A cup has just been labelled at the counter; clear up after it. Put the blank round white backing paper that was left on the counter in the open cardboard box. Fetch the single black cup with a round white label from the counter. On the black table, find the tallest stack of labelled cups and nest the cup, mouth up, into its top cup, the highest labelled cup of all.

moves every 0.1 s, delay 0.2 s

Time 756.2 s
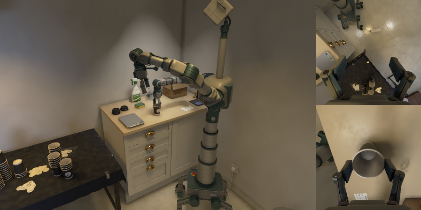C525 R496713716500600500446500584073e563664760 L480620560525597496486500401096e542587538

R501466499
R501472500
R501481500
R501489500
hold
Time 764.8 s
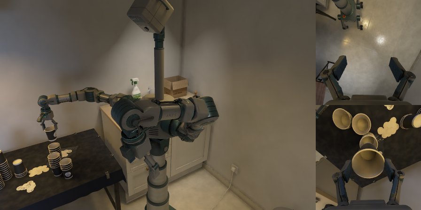C525 R304705589500600500400500502073e380648614 L486620387517597518574500433096e539587425

hold
R503497499
hold
R502498499
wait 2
R501505500
R501512500
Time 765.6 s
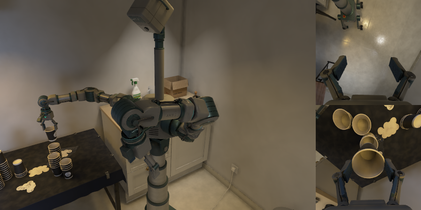C525 R304705589500600500400500502073e380648614 L486620387517597518574500433096e539587425

R501517500
R500518500
R500519499
R501519500
R501521500
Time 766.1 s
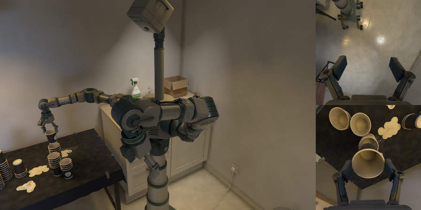C525 R303714589501600500400501502073e379650613 L486620387517597518574500433096e539587425

R502523500
R502524500
R502524500
R502522500
R502520499e496506492
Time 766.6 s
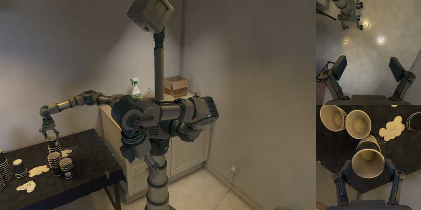C525 R303727589500600500400500502073e378654610 L486620387517597518574500433096e539587425

R502515500
R501509500
R502507500
R502505500
hold
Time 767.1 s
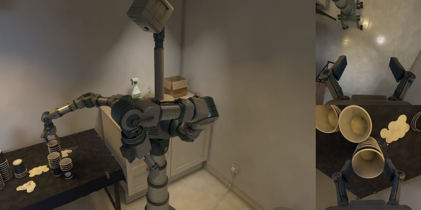C525 R303737589500600500400500502073e377656608 L486620387517597518574500433096e539587425

hold
R501499500
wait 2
R502499500500500500522
R502497499
R501491499
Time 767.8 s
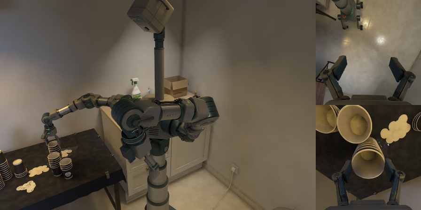C525 R303738589500600500400500502074e377657607 L486620387517597518574500433096e539587425

R501482500
R502474501
R504468500
R507465499
R511465498
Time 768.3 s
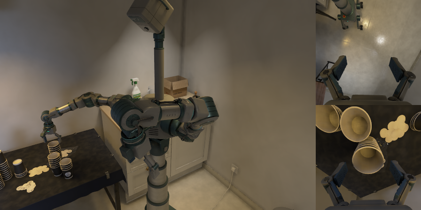C525 R303728589500600500400500502096e378653611 L486620387517597518574500433096e539587425

R516467498
R520469497
R521473496
R520479496
R515485497
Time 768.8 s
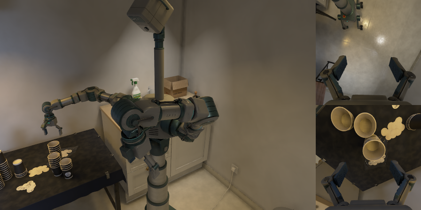C525 R311712587500600500400500502096e384645620 L486620387517597518574500433096e539587425

R510490498
hold
hold
hold
R502498500
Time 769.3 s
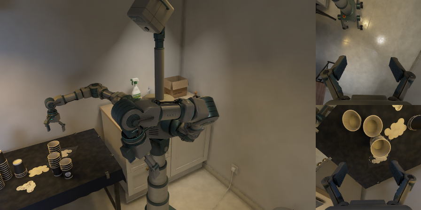C525 R315708587500600500400500502096e386643623 L486620387517597518574500433096e539587425

hold
hold
hold
hold
hold
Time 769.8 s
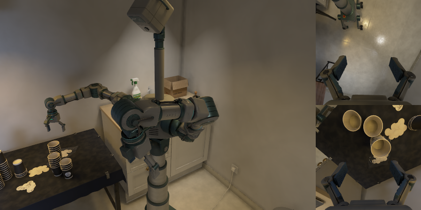C525 R316708587500600500400500502096e386643623 L486620387517597518574500433096e539587425

hold
hold
hold
hold
hold
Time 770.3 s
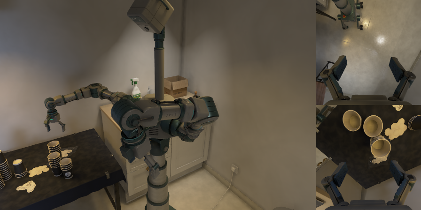C525 R315708587500600500400500502096e386643623 L486620387517597518574500433096e539587425

done
